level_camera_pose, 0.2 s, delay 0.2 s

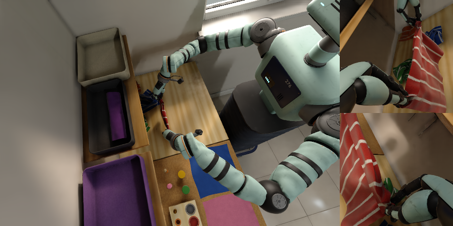R -103 731 413, 0 100 0, -76 0 -65, 0, tips 16 39 104, 18 52 105, 3 35 104. L -42 692 169, 0 100 0, 81 0 -59, 0, tips 14 -37 105, 19 -42 106, 3 -38 105. Base. Camera 955, -6 92 40, 100 7 0
R474683353500600500424500435000t500500500i500500500m500500500 L490673292500600500581500441000t500500500i500500500m500500500 B500500500

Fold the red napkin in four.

R472688352501600500422500437000t498509496i500492497m501500499 L487677292500600500581500441000t500485495i497510495m500504498
